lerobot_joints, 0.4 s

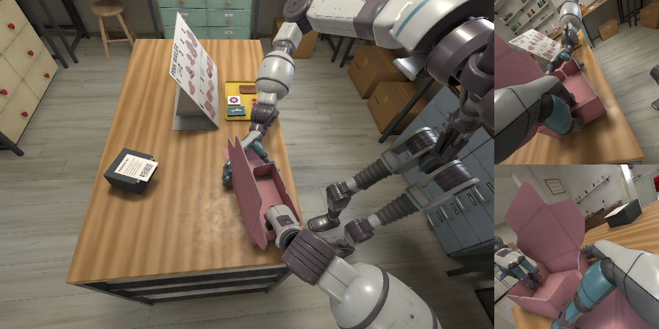R joints 76 67 -92 115 68 12 60, 578 -114 846, -4 91 -41, 99 9 10, 119, tips 33 -25 148, 34 159 138, 6 162 146. L joints 67 49 -53 115 84 -68 -38, 574 104 861, 0 -2 -100, -3 100 -2, 3, tips 20 -44 154, 32 -67 155, 5 -68 155. Torso joints 458. Base. Camera 774 295 1574, -21 -52 -83, -96 29 6
{"right_j1.pos": 76.1, "right_j2.pos": 67.2, "right_j3.pos": -92.1, "right_j4.pos": 115.2, "right_j5.pos": 68.5, "right_j6.pos": 11.6, "right_j7.pos": 59.8, "right_grip.pos": 100, "right_thumb_x.pos": 33.2, "right_thumb_y.pos": -24.7, "right_thumb_z.pos": 147.9, "right_index_x.pos": 34.3, "right_index_y.pos": 159.5, "right_index_z.pos": 137.5, "right_middle_x.pos": 6.2, "right_middle_y.pos": 162.0, "right_middle_z.pos": 146.5, "left_j1.pos": 67.1, "left_j2.pos": 49.5, "left_j3.pos": -52.9, "left_j4.pos": 115.0, "left_j5.pos": 84.5, "left_j6.pos": -68.1, "left_j7.pos": -37.6, "left_grip.pos": 2, "left_thumb_x.pos": 19.7, "left_thumb_y.pos": -44.4, "left_thumb_z.pos": 154.2, "left_index_x.pos": 31.7, "left_index_y.pos": -67.0, "left_index_z.pos": 155.2, "left_middle_x.pos": 5.5, "left_middle_y.pos": -68.1, "left_middle_z.pos": 155.2, "t1.pos": 458.0, "forward.pos": 0.0, "left.pos": 0.0, "turn_left.pos": 0.0}

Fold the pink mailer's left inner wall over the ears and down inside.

{"right_j1.pos": 76.4, "right_j2.pos": 67.0, "right_j3.pos": -92.4, "right_j4.pos": 115.2, "right_j5.pos": 68.1, "right_j6.pos": 11.4, "right_j7.pos": 60.1, "right_grip.pos": 100, "right_thumb_x.pos": 33.1, "right_thumb_y.pos": -22.6, "right_thumb_z.pos": 148.8, "right_index_x.pos": 34.5, "right_index_y.pos": 157.7, "right_index_z.pos": 138.9, "right_middle_x.pos": 6.2, "right_middle_y.pos": 161.2, "right_middle_z.pos": 146.5, "left_j1.pos": 68.2, "left_j2.pos": 48.6, "left_j3.pos": -54.2, "left_j4.pos": 115.0, "left_j5.pos": 82.1, "left_j6.pos": -70.1, "left_j7.pos": -36.1, "left_grip.pos": 0, "left_thumb_x.pos": 24.8, "left_thumb_y.pos": -85.0, "left_thumb_z.pos": 136.1, "left_index_x.pos": 28.7, "left_index_y.pos": -43.7, "left_index_z.pos": 144.4, "left_middle_x.pos": 6.3, "left_middle_y.pos": -58.4, "left_middle_z.pos": 151.4, "t1.pos": 457.6, "forward.pos": 0.0, "left.pos": 0.0, "turn_left.pos": 0.0}
